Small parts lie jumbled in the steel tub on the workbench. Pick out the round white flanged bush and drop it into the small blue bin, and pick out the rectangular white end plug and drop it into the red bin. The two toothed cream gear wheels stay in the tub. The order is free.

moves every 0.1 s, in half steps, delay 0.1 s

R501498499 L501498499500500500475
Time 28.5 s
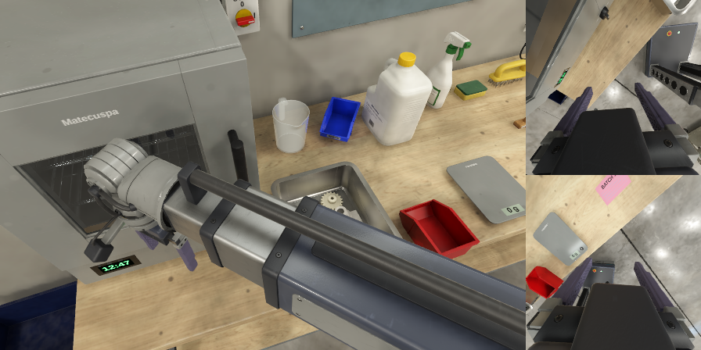C551 R720638376500600500588500452080e708575354 L450638316500600500588500452080e472575303

R501498490 L518498497497502497500
R503498476500502500500 L542498495494504495500
R504498459500504500500 L573496493489506488500
R505498449500506500500 L600494489485508484500
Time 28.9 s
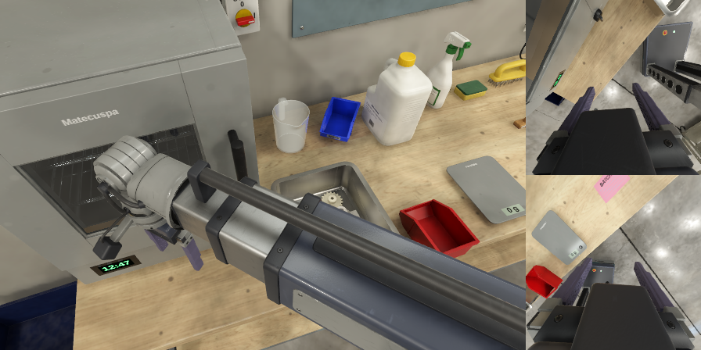C551 R720638373500600500587500451080e708575352 L455638315503600497587496450066e474575304

R506498442500506500500 L617492488482510481500
R506500442500504500500 L620488488483510480500
R506498442500504500500 L620486488483508480500
R505498443500506500500 L618484490483508480500
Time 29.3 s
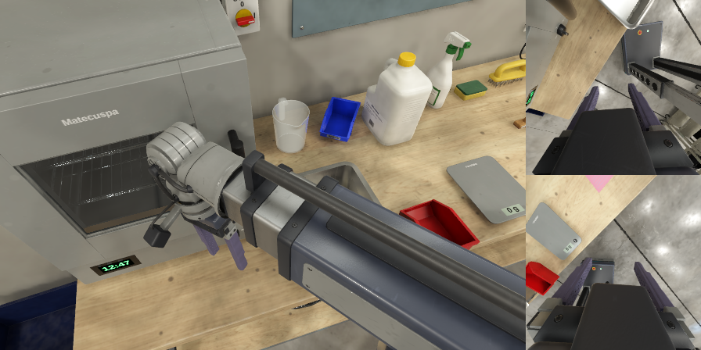C551 R721638361500600500585500448080e708575341 L479637313515598484582479446055e487575307

R505498449 L616482498486512480500
R503500460500504500500 L610484512487518481500
R501500477 L598488531492526488500
L582494549500532494500
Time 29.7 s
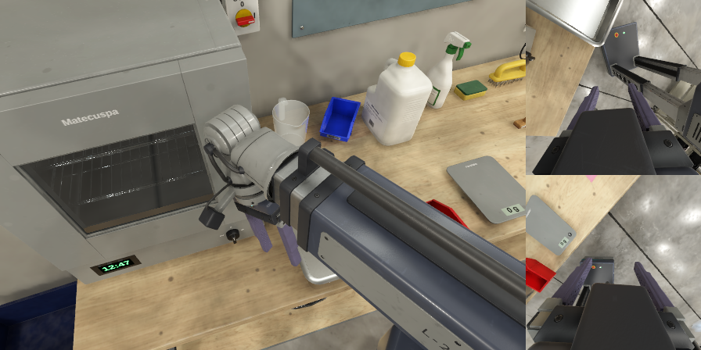C551 R722638352500600500584500445080e708575331 L502634313524593472572464441055e502575311

L575500566506536500500
L570504578510534501500
L564508588516528503500
R501498499 L558510597520524504500
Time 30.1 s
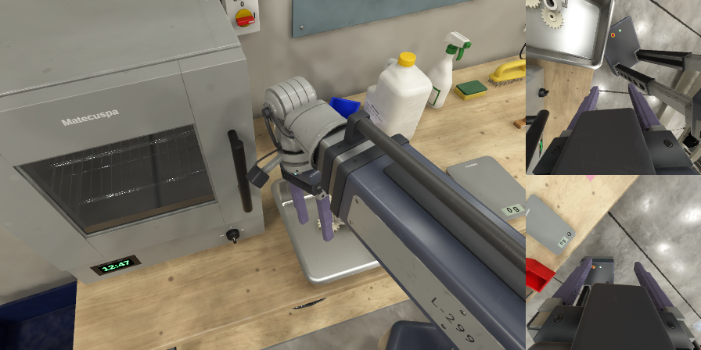C551 R722638352500600500584500445080e708575330 L517634327517594470556466424055e517575322

L555512601523520504500
L553510603524518506500
L553510606524520506500
L553506606523520507500
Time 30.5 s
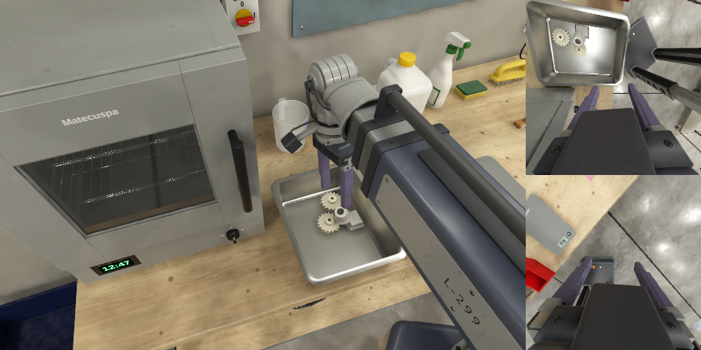C551 R722638352500600500584500445080e708575330 L529637348509598483544480412055e530575333

L550504600522518509500
L548502593520518507500
L539500574516514506500
L527498554512510505500
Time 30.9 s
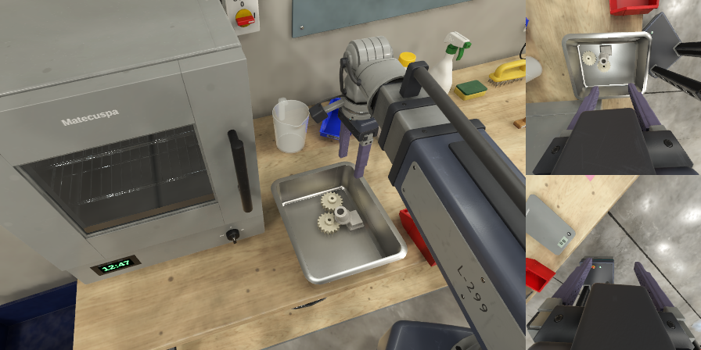C551 R722638352500600500584500445080e708575330 L540638367502600495532495406055e541575344

L516498530509506502500
hold
hold
hold
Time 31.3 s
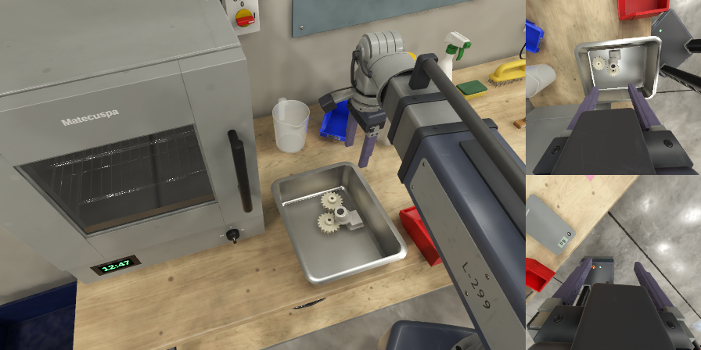C551 R722638352500600500584500445080e708575330 L543638373500600500529500404055e545575348

L500498500
hold
R500504500 L500504500
R500514500e501516501 L500514500e501516501
R500526500e501528501 L500526500e501528501
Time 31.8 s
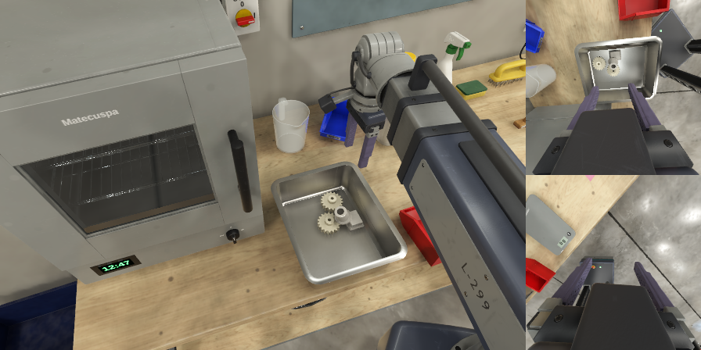C551 R722639352500600500584500445080e708576331 L542639373500600500529500404055e545576348

R501536499e501538501 L501536499e501538501
R500546497e501544501 L501546499e500544500
R500556497e500546500 L500556497e500546500
R500558500e501546501 L499558499e500546500
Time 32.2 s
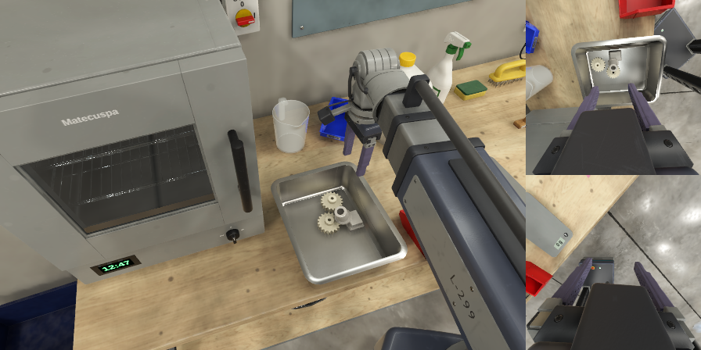C551 R722647352500600500584500445080e708583330 L543647373500600500529500404055e545583348

R500558500e501546501 L500558500e501546501
R500556500e501546501 L500556500e501546501
R501558499e501546501 L501558499e501546501
R501558499e501546501 L500558497e500546500
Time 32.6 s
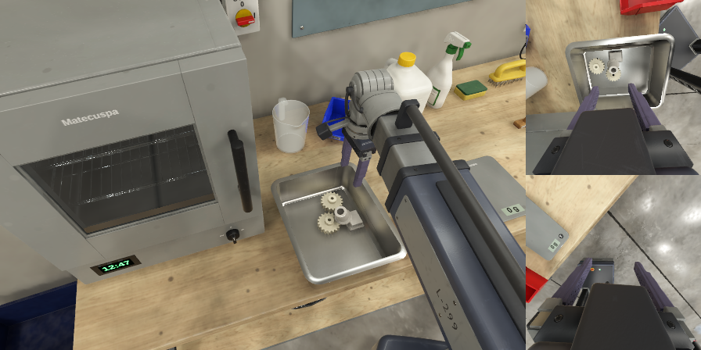C551 R722657352500600500584500445080e708593331 L542657373500600500529500404055e545593348

R500558497e501546501 L500556500e501546501
R499556499e501546501 L500556500e501546501
R500560500e501546501 L500560500e501546501
R500558500e501546501 L500558497e500546500
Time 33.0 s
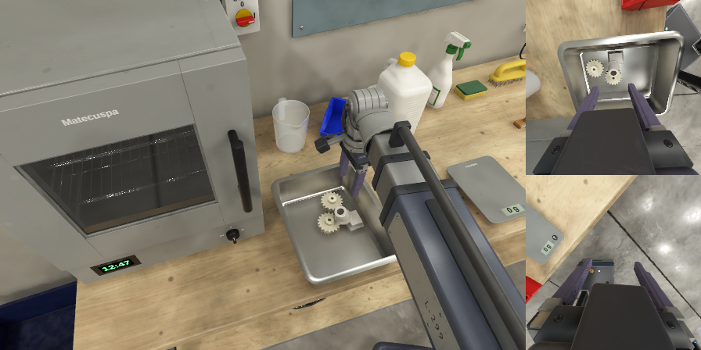C551 R722667352500600500584500445080e708603330 L543667373500600500529500404055e545603348

R500560500e501546501 L500558500e500546500
R501556499e501546501 L500556500e501546501
R501558499e501546501 L500558500e501546501
R501558499e501546501 L500558497e501546499
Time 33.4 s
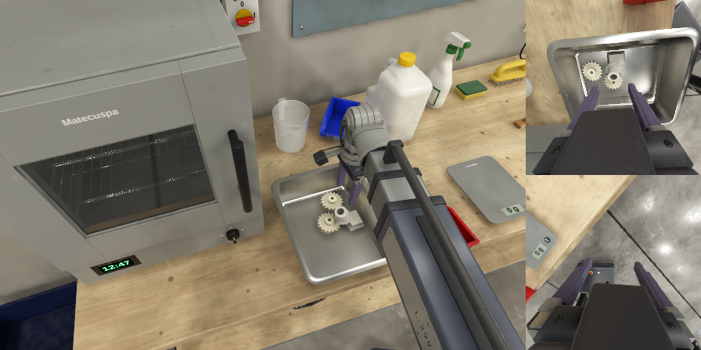C551 R722677352500600500584500445080e708613331 L542677373500600500529500404055e545613348

R500558500e501546501 L500558497e501546499
R500556500e501546501 L500556500e501546501
R499550499e500546500 L500550500e501546501
R499540499e500542500 L500540500e501542501
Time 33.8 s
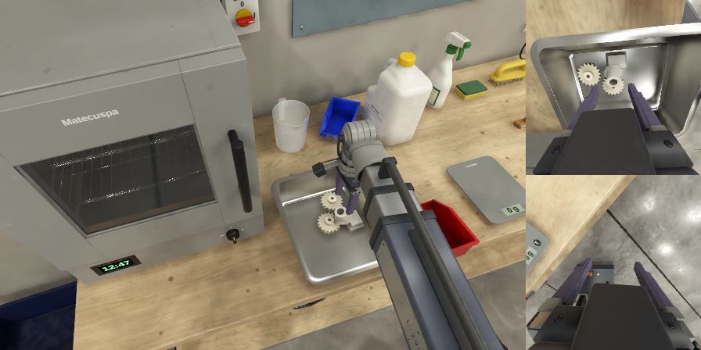C551 R722687352500600500584500445080e708623331 L542687373500600500529500404055e545623348

R500524500e501526501 L501524499e501526501
R501508499 L501508499
hold
hold
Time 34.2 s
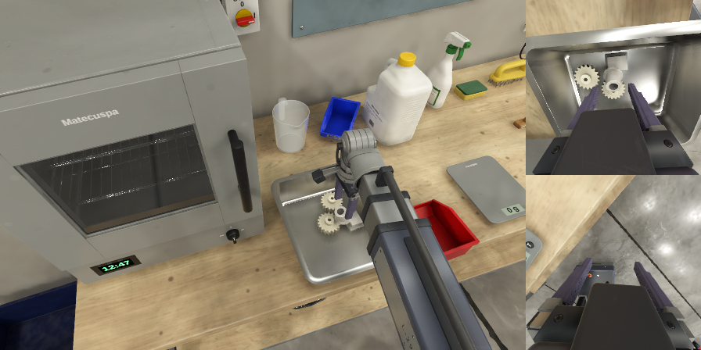C551 R722692352500600500584500445080e708629331 L543692373500600500529500404055e545629348

hold
R500498500
hold
R500502500 L499502499
R500516500e501518501 L499516499e501518501
R500532500e501534501 L500532500e501534501
R500542500e501544501 L500542500e501544501
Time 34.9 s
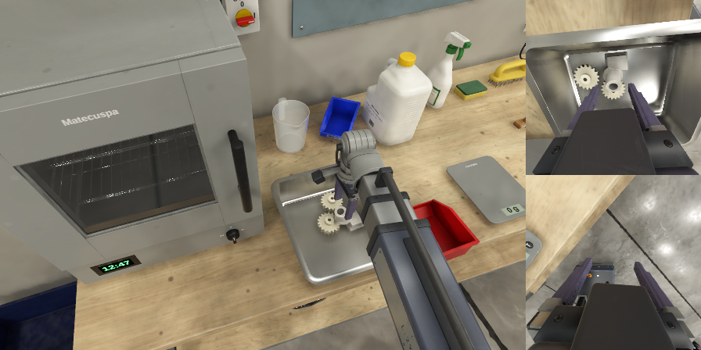C551 R722693352500600500584500445080e708630331 L542693373500600500529500404055e545630348

R501540499e501542501 L500540500e501542501
R500526497e501528501 L501526499e501528501
hold
hold
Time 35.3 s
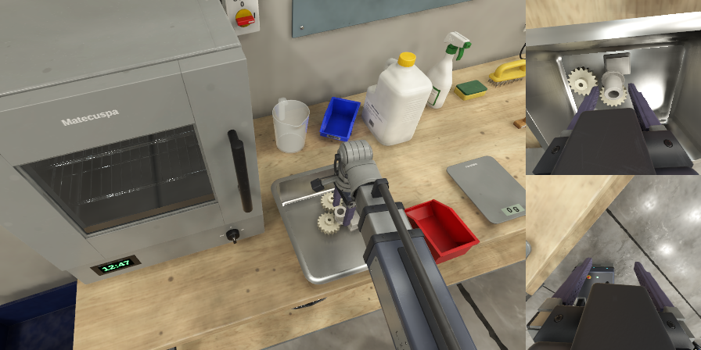C551 R722701352500600500584500445080e708638330 L542701373500600500529500404055e545638348

R500496500
hold
hold
L500498500500500500460
L500498500500500500460
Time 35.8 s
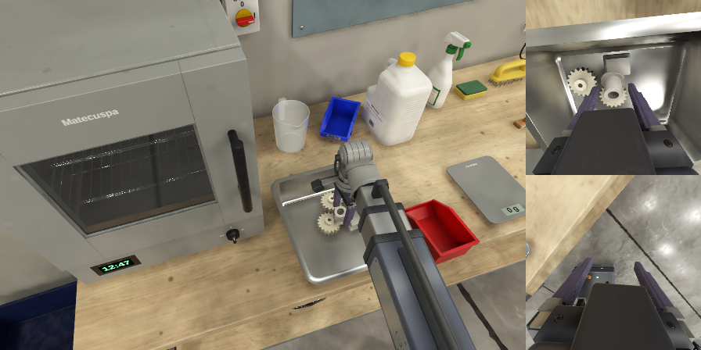C551 R722701352500600500584500445080e708638330 L543701373500600500529500404055e545638348

L499498499500500500460
L499498499500500500460
L500498500500500500460
hold
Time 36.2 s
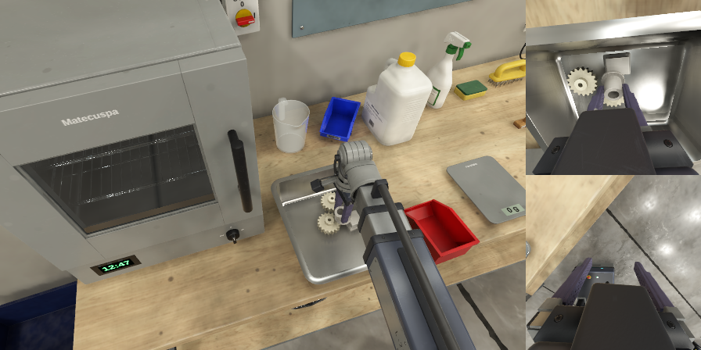C551 R722701352500600500584500445080e708638330 L542701373500600500529500404032e545638348

L501498499
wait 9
R500496500 L501494499
R500484500e501486501 L501484499e503486500
R501468499e501470501 L500468500e501470501
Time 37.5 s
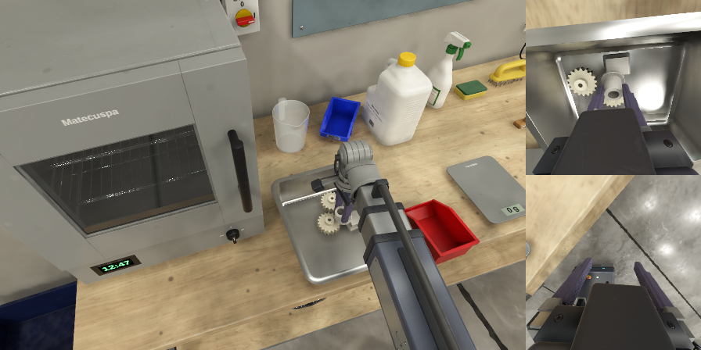C551 R722700352500600500584500445080e708638330 L543700373500600500529500404031e545638348

R501452499e501458501 L499452499e500458500
R501442499e501454501 L499442499e500454500
R499438499e501452501 L501438499e501452499
R499440499e501454501 L500438500e501454501
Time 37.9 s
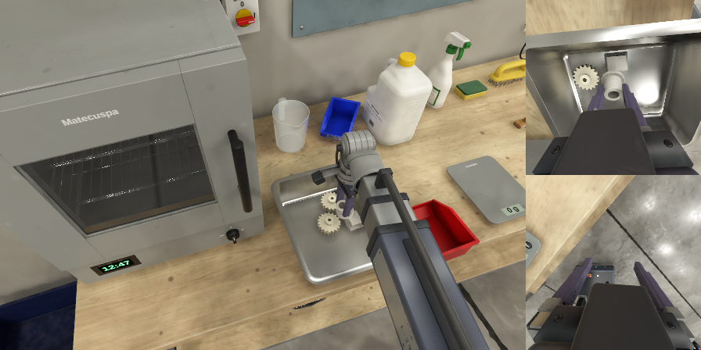C551 R722692352500600500584500445080e708630331 L542692373500600500529500404031e545630348

R500440500e501454501 L500438500e501454501
R500440500e501454501 L500440500e500454500
R501444499e501454501 L501444499e501454499
R501454499e501456501 L501454499e501456499
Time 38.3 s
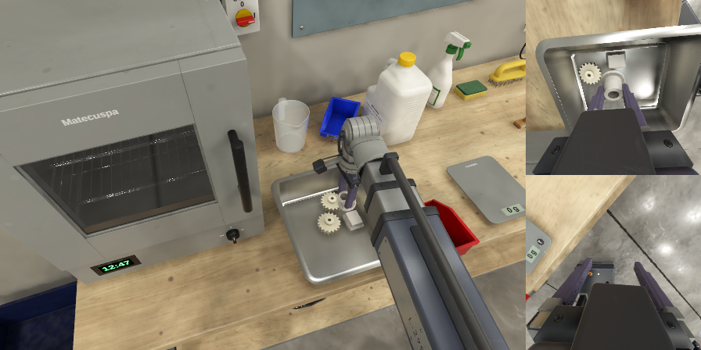C551 R722682352500600500584500445080e708620331 L543682373500600500529500404031e545620348

R501472499 L500472497
hold
hold
hold
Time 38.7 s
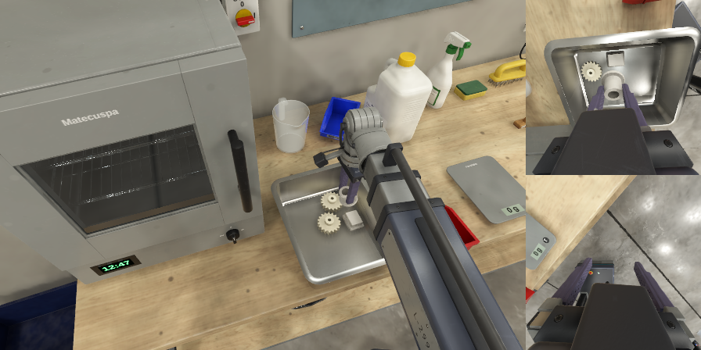C551 R722677352500600500584500445080e708614330 L543677373500600500529500404031e545614348

L500498500
hold
L500498503
L501498514501502501500
L501498541501506501500
L503498575503510500500
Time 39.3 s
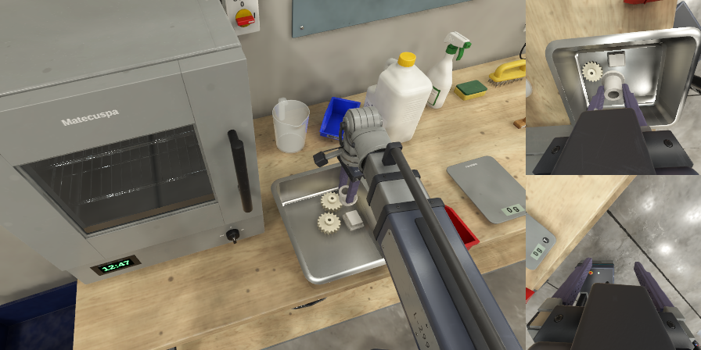C551 R722677352500600500584500445080e708614330 L543677374500600500529500404031e545614349

L506498612503514500500
L509498641504516501500
L512498665507520501500
L517498680509522502500
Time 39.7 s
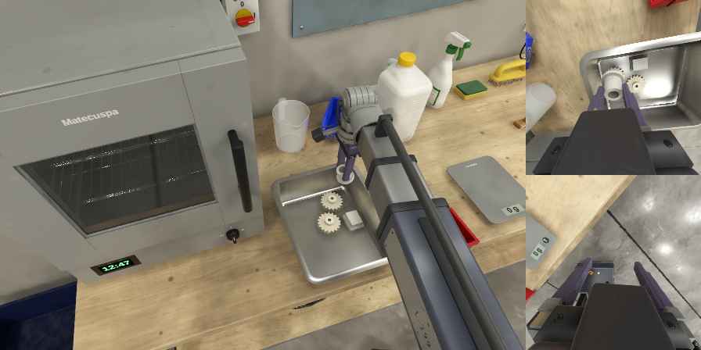C551 R722677352500600500584500445080e708614330 L544677395500600502520502402031e546614369

L523496688510522501500
L529496691509522502500
L530496681507522501500
L532496669507522501500
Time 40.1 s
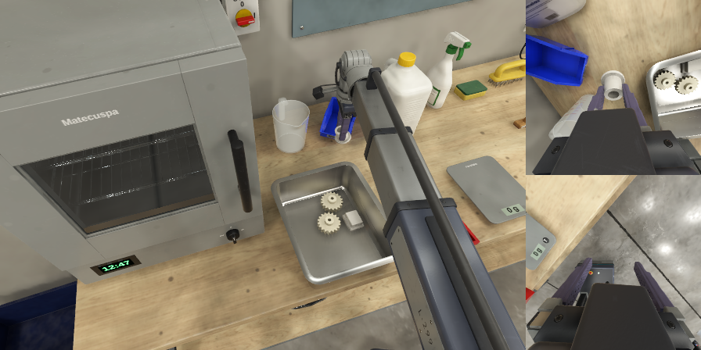C551 R722677352500600500584500445080e708614330 L548677434499600507504507400031e550614404

L530496647507518501500
L526496619507514501500
L521496585506510500500
L514496550504506501500
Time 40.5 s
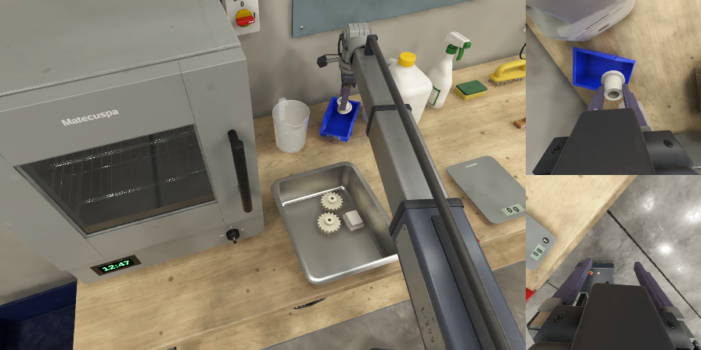C551 R722677352500600500584500445080e708614330 L555677466500599511490511401031e555614433

L505496518
L501496501
hold
hold
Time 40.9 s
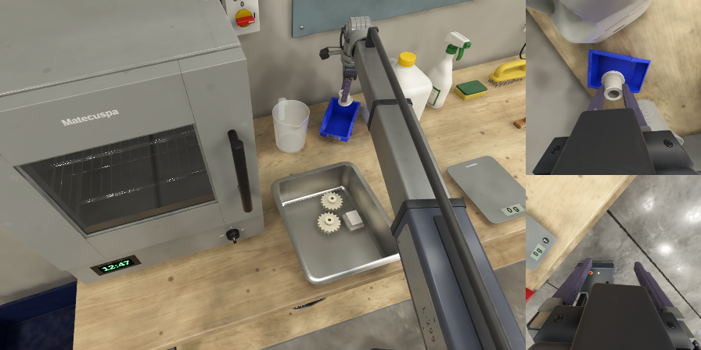C551 R722677352500600500584500445080e708614330 L557677473500599513488513402031e557614439

hold
hold
hold
L498496496
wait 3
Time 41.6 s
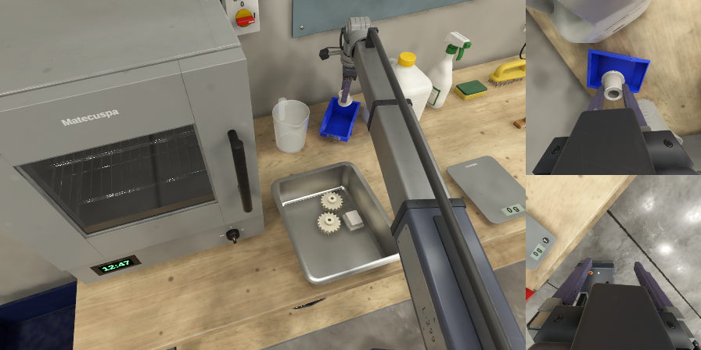C551 R722677352500600500584500445080e708614330 L556677472500599513488513402031e557614439

R499502499 L500500497
R499512499e501514501 L500510497e499514501
R500528497e501530501 L500526500e499530501
R501542499e501542501 L500542500e499542504
R501554499e501546501 L501554499e499546504
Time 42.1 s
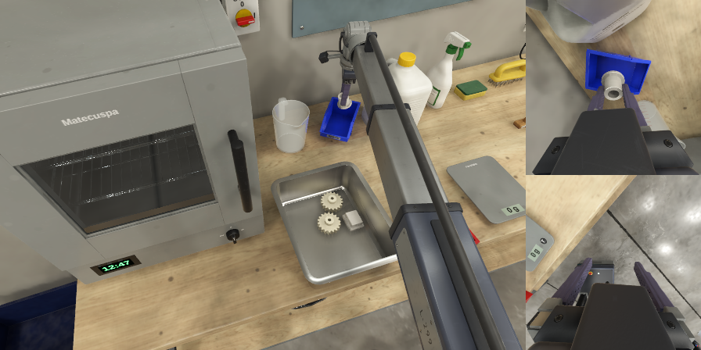C551 R722681352500600500584500445080e708617330 L556681472500599513488513402031e557617439

R501560499e501546501 L500558497e499546504
R500558497e501546501 L500556497e499546504
R500556497e501546501 L500556497e499546501
R500556497e501546501 L501554499e499546501
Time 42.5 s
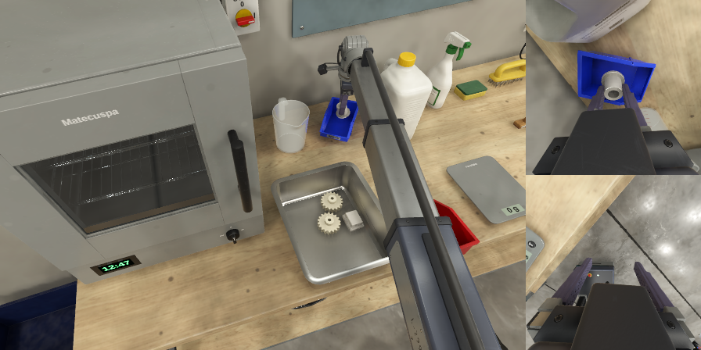C551 R722692352500600500584500445080e708627330 L556691472500599512488512401031e557627439

R500554497e501546501 L501552499e499546501
R500546500e501546501 L501544499e499546499
R500530500e501534501 L500530497e499534499
hold
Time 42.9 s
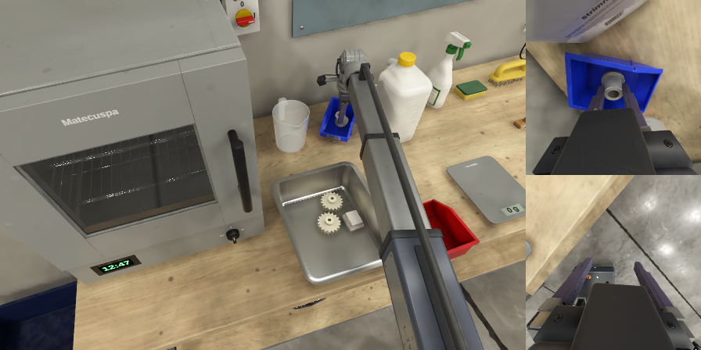C551 R722701352500600500584500445080e708637330 L556701472500599513488513402031e557637439

R500496497
hold
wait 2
L500496500500500500530
hold
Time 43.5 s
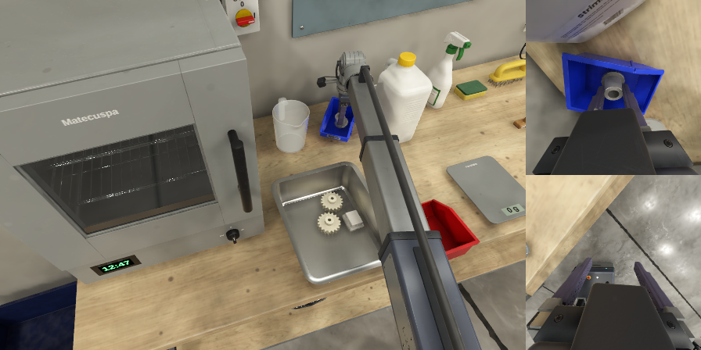C551 R722702352500600500584500445080e708639331 L556701472500599513488513402031e557639439

hold
L500496497
hold
hold
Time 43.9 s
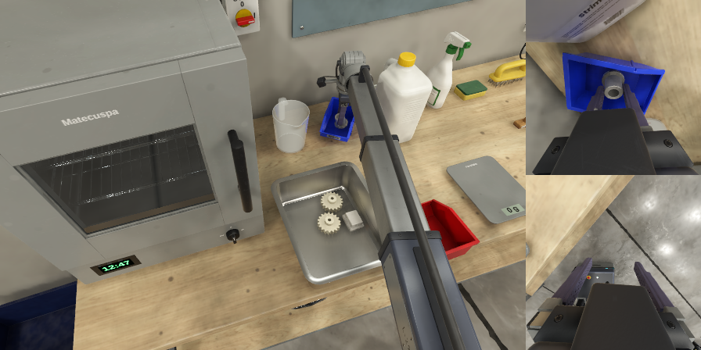C551 R722702352500600500584500445080e708639330 L556701472500599513488513402038e557639439

hold
hold
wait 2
R500494497 L501494499
R500482497e501484501 L501482499e499484501
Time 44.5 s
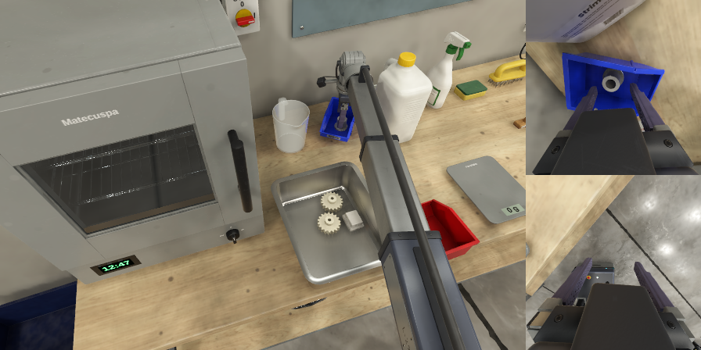C551 R722702352500600500584500445080e708639331 L556701472500599513488513402061e557639439

R500466497e501468501 L500464497e497468500
R501450499e501458501 L500448497e497458497
R501440499e501452501 L499438499e498452496
R501438499e501454501 L500438500e500454497
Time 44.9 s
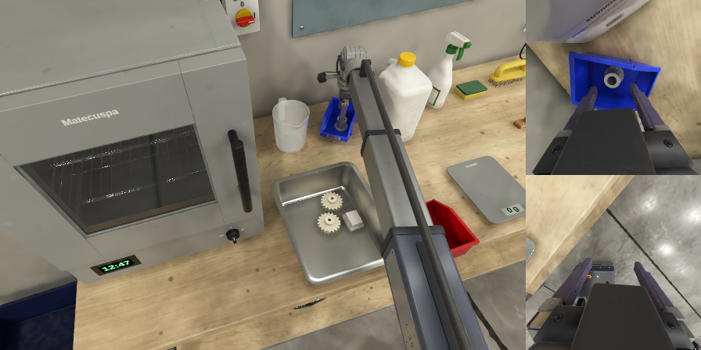C551 R722696352500600500584500445080e708633330 L556696472500599513488513402061e557633439

R499440499e501454501 L500440497e499454499
R499444499e501454501 L500444497e500454500
R500456497e501458501 L500454497e499458504
R500474497
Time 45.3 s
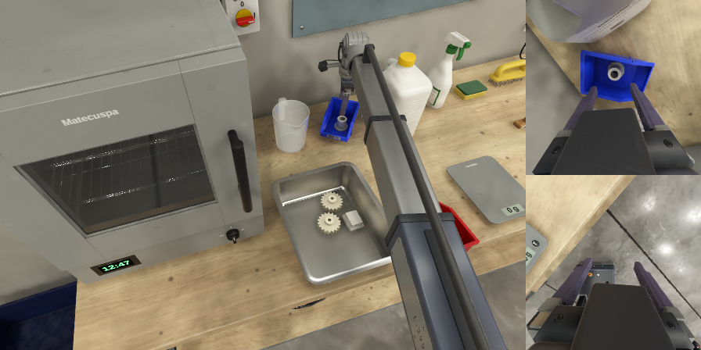C551 R722686352500600500584500445080e708623330 L556686472500599513488513402061e557623438

hold
hold
hold
hold
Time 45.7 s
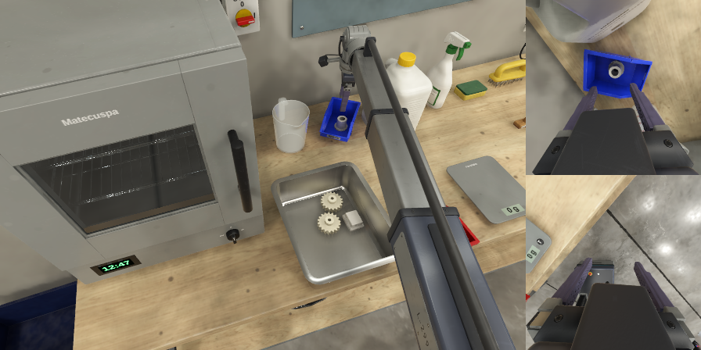C551 R722683352500600500584500445080e708620330 L556683472500599513488513402061e557620439

hold
R501498499 L499496489
L498498466499496499500
L496498432497492497500
L493498396497488497500
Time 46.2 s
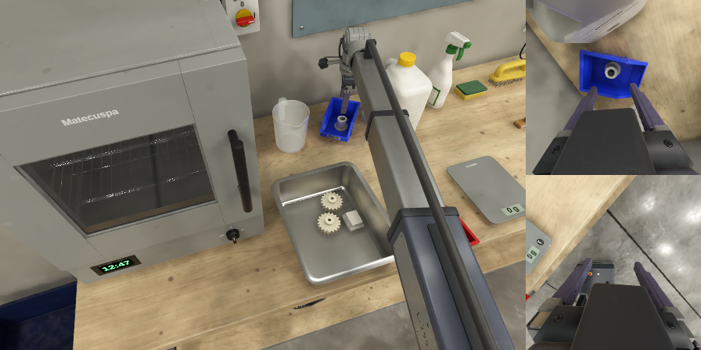C551 R722683352500600500584500445080e708620330 L556683468500599512490512401061e556620436

L493498366496484499500
L491498340494482500500
L492498322493480499500
L491498311491478498500
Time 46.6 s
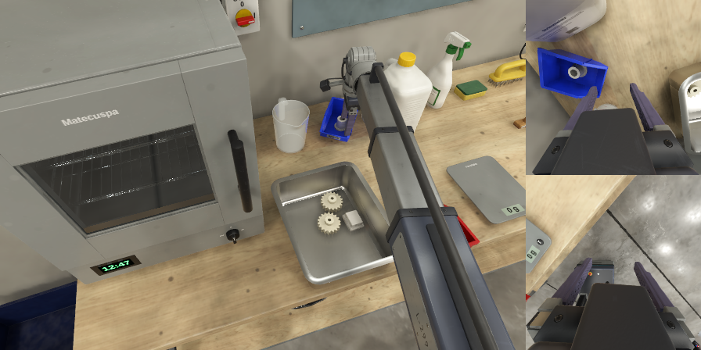C551 R722683352500600500584500445080e708620330 L554683439499600509501509400061e555620413

L492498309491478498500
L494498313493478499500
L496498323493478499500
L497498343493480499500
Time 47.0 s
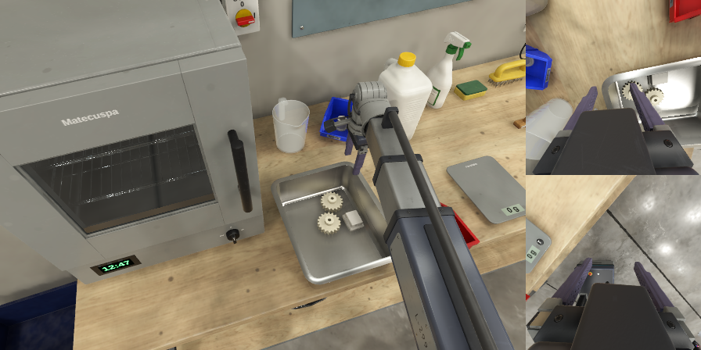C551 R722683352500600500584500445080e708620330 L552683400500600504517504402061e553620377

L497498367493484499500
L499498398494488500500
L500498433
L501498469
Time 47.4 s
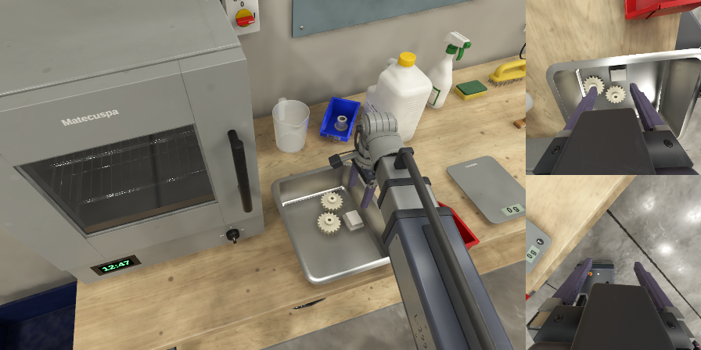C551 R722683352500600500584500445080e708620330 L552683375500600501528501404061e553620351

L499498492499498499500
hold
L500498500500500500500
hold
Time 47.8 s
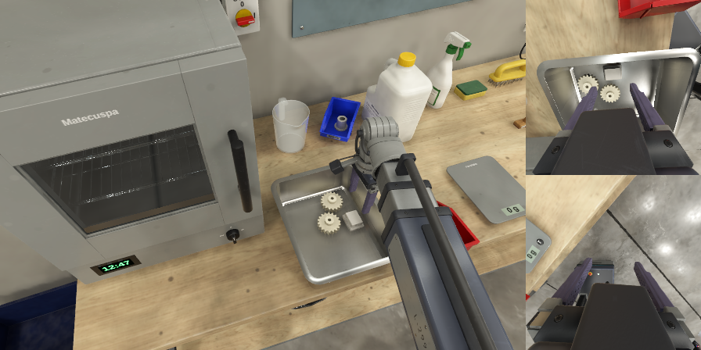C551 R722683352500600500584500445080e708620330 L552683372500600500529500404061e553620347

L501500499
R500508500e501510501 L501508499e500510500
R500524500e501526501 L501524499e500526500
R500542500e501540501 L500542500e500540500
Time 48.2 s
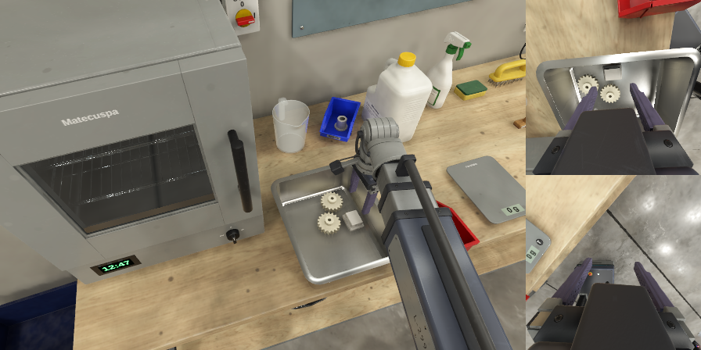C551 R722684352500600500584500445080e708621330 L552684372500600500528500404061e553621347

R499552499e501546501 L500552500e500546500
R499558499e501548501 L500558500e500548500
R500558500e501546501 L501558499e500546500
R501554499e501546501 L500554500e500546500
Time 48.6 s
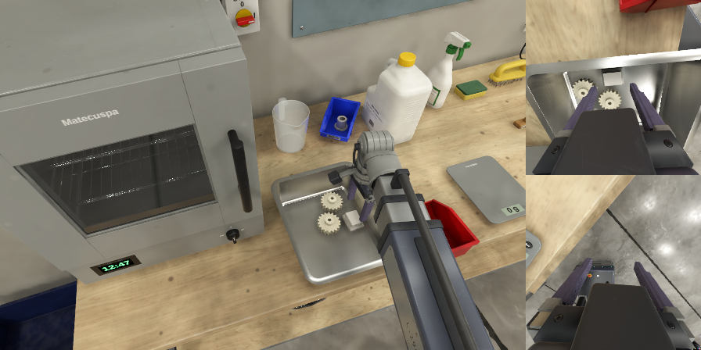C551 R722694352500600500584500445080e708630330 L552694372500600500528500404061e553630347

R501544499e501546501 L500544500e500546500
R501526499e501528501 L499526499e500528500
R500508500
hold
